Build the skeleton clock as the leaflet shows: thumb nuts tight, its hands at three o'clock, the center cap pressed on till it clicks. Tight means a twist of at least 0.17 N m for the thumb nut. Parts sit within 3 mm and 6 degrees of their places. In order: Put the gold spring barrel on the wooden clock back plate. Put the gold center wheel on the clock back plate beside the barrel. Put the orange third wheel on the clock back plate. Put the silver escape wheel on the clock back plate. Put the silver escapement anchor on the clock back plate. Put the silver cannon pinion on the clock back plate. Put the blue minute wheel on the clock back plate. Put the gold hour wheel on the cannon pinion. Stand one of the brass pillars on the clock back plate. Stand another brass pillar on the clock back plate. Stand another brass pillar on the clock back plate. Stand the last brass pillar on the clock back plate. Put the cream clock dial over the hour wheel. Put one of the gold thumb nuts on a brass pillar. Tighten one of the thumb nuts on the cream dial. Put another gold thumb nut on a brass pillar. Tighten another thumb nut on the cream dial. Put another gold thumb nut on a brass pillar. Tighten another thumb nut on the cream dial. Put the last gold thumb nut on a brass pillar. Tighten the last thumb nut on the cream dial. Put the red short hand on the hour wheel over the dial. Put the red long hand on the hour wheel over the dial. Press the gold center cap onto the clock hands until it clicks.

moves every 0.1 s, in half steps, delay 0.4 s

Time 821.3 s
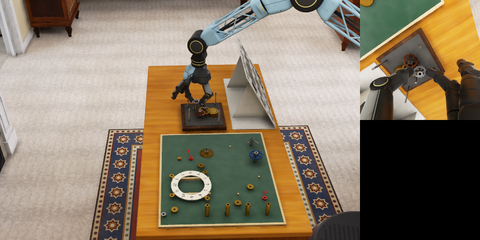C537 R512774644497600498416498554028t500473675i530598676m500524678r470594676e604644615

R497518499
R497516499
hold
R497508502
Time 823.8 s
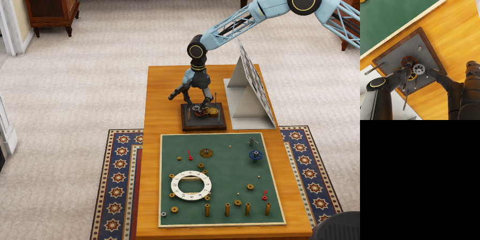C537 R512779644497600498416498554040t500467675i530617663m500530678r470619662e603646615

R496478500i500501499
R496478500
R497478499
R498472497
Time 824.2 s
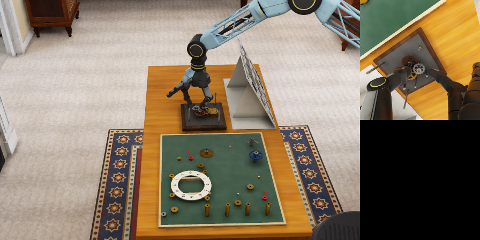C537 R512776643497600499416498554040t500467675i530624658m500530678r470624657e603644615

R498468497
R496464498e522460498
R496466498e522464498
R497480499
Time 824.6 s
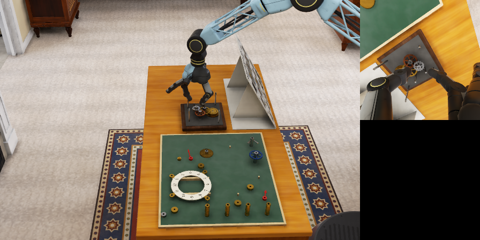C537 R512771643497600499416498554040t500467675i530624657m500530678r470625657e605641614

hold
hold
hold
R511506463t500503500m500497500
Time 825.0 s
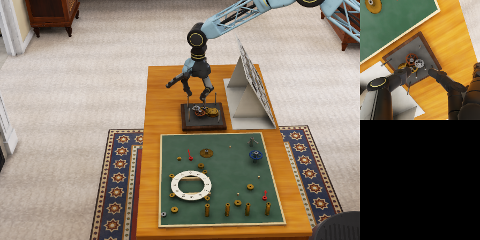C537 R512763642496600499416498554040t500467675i530625657m500530678r470625657e607637613

R525506425t500504500m500495500
R534504398
R539502397t500504500m500495500
R541504401t500504500
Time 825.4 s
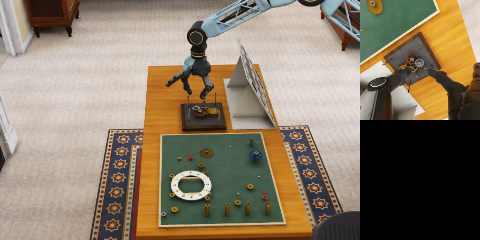C537 R513763641497600498416498554039t500467675i530625657m500530678r470625657e607636613

R543506402500498500500
R557508419502486499500t500501500m500498499
R571512443501474497500t500503499i500496504m500493498r500498502
R580514462499468498500t500502500i500501500m500499500r500500499
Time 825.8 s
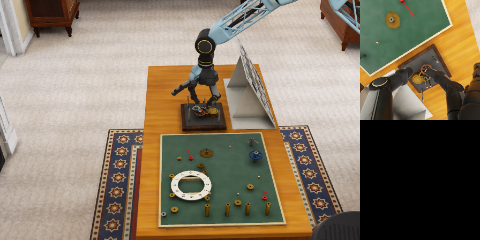C537 R521763621496600499416497554028t500472675i530625657m500524678r470625657e610625603

R581516463499466498500t500501500i500499501m500498500r500499500e549452503
R581514460502466499500t500499501i500501499m500503501r500502498e549454501
R581512460502466499500t500500501m500500501r500504497e546454496
R582512462501468497500i500503497m500502501
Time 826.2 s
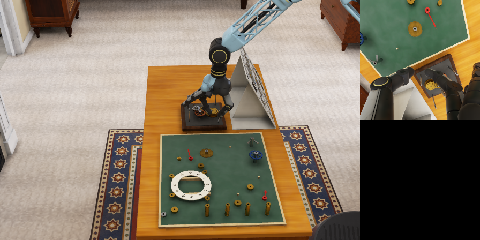C537 R536765607496600499408497539022t500475675i530624658m500520677r470622659e616616598

R581512463501468497500
R582516462501466497500
R579520464499468498500
R557530475499480498500
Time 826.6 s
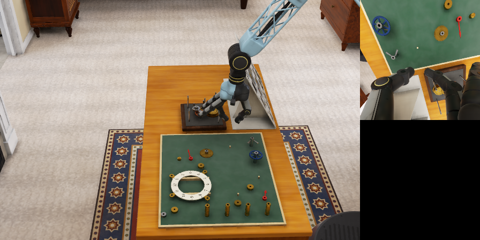C537 R553767599497600500401497516023t500475676i530623659m500521678r470624658e623609597

R532540488
R511540496
R503532501
R498524504500500500500
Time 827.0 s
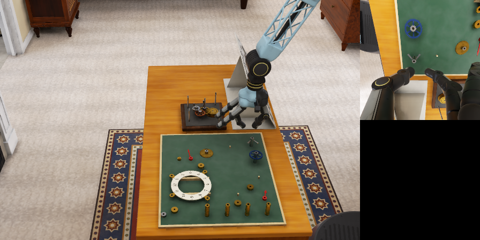C537 R567770594497600500400497498024t500475676i530622659m500522678r470625657e627604596

R498522504
R497516502
hold
hold
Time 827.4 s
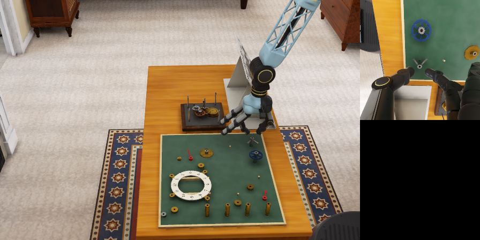C537 R568776593497600499400497498024t500475676i530622659m500522678r470625657e624607596

hold
hold
R497512499
R497520499
R497526499
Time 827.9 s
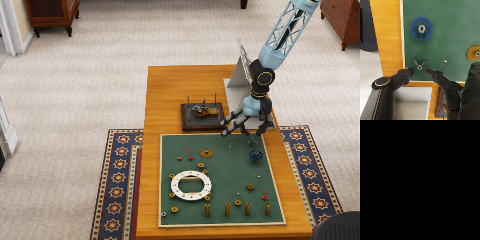C537 R568778593497600499400497498024t500475676i530622659m500522678r470625657e623608596

R497526502
R498524501
R497524499
R497516499
hold
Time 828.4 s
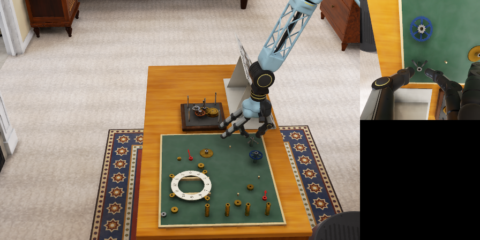C537 R568781593497600499400497498024t500475676i530622659m500522678r470625657e620611596

hold
hold
hold
R498502501
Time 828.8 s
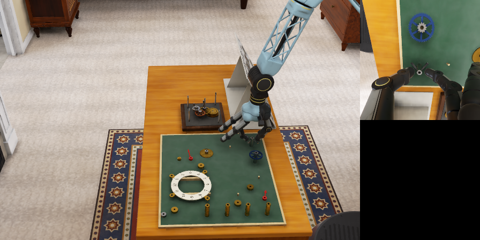C537 R568785593497600499400497498024t500475676i530622659m500522678r470625657e618613596

R498500501
hold
R497502502
hold
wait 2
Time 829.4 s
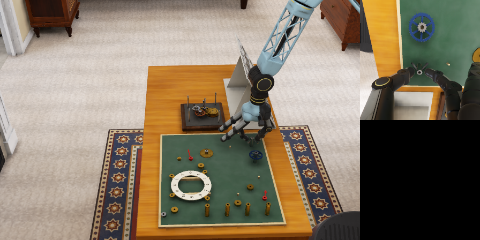C537 R568784593497600499400497498024t500475676i530622659m500522678r470625657e618612596

Rt500504500i500503498m500496500
Rt500505500m500495500
Rt500505500m500495500
Rt500505500m500495500
Rt500505500m500495500
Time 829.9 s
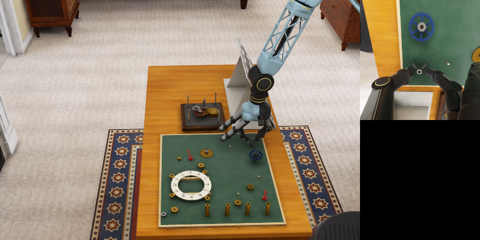C537 R568784593497600499400497498023t500475676i530623659m500521678r470625657e618612596

Rt500505500m500495500
Rt500502499m500497498
Rt500504498i500496504m500493497r500496503
Rt500505497i500493506m500490495r500493506
